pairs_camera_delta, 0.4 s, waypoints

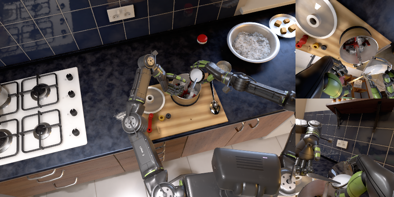R 253 -121 1261, -66 19 72, -44 -88 -17, 68, tips 15 8 125, 21 94 127, 4 87 126, -12 87 121, -27 90 108. L 174 -70 1221, 98 20 -1, 13 -65 -75, 30, tips 15 -25 124, 21 -69 125, 4 -70 126, -12 -70 122, -28 -72 109. Base. Camera 1263, -4 -45 -89

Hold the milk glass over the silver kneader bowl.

R: position x=+0 y=-3 z=-1 rotation rx=-0.2 ry=-1.0 rz=-2.0 grip=-14 thumb thumb_x=+1 thumb_y=+26 thumb_z=-3 index index_x=+0 index_y=-5 index_z=+1 middle middle_x=+1 middle_y=-13 middle_z=-1 ring ring_x=+0 ring_y=+0 ring_z=+0 little little_x=+0 little_y=+1 little_z=+0 | L: position x=+4 y=+1 z=+2 rotation rx=+0.0 ry=+0.1 rz=+0.2 grip=-1 thumb thumb_x=+0 thumb_y=+0 thumb_z=+0 index index_x=+0 index_y=-1 index_z=+0 middle middle_x=+0 middle_y=-1 middle_z=+0 ring ring_x=+0 ring_y=+0 ring_z=+0 little little_x=+0 little_y=-1 little_z=+0
